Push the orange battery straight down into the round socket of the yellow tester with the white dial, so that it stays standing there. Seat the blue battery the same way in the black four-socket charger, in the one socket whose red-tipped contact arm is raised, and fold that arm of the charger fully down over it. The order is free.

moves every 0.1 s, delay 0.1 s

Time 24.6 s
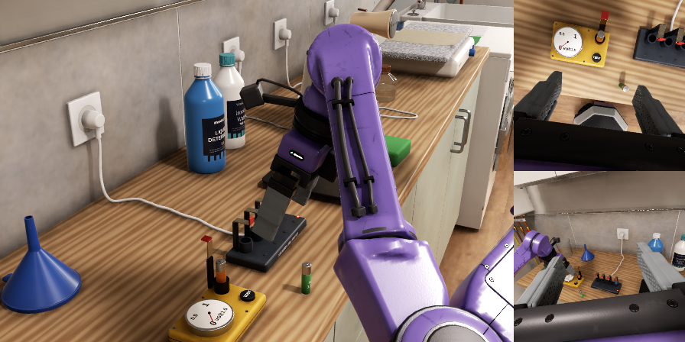C525 R595524470400507502502497600094e733525475 L506596418469594515545500589094e533588339

hold
hold
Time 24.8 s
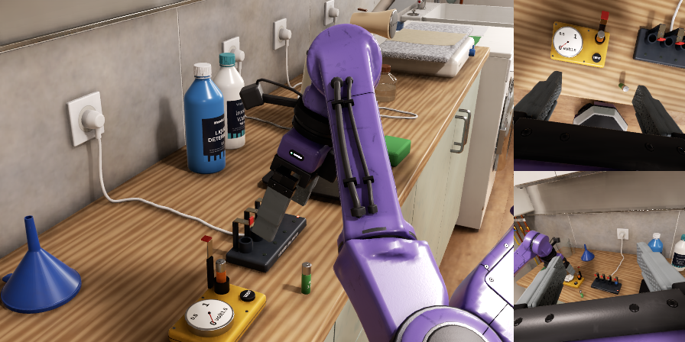C525 R595524470400507502502497600094e733525475 L506596418469594515545500589094e533588339

hold
hold
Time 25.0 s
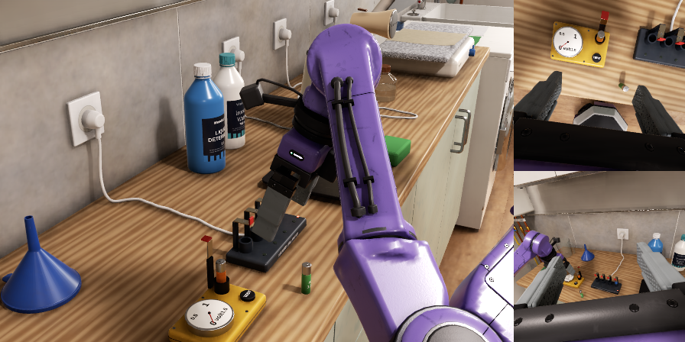C525 R595524470400507502502497600094e733525475 L506596418469594515545500589094e533588339

hold
hold
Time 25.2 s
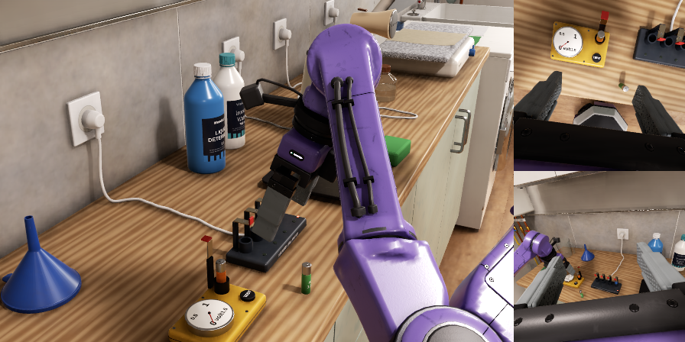C525 R595524470400507502502497600094e733525475 L506596418469594515545500589094e533588339

hold
hold
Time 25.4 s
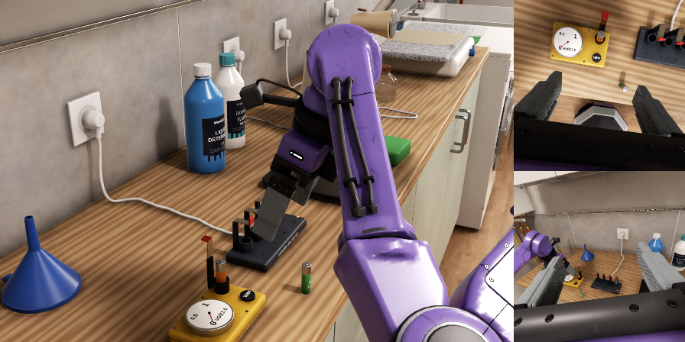C525 R595524470400507502502497600094e733525475 L506596418469594515545500589094e533588339

done
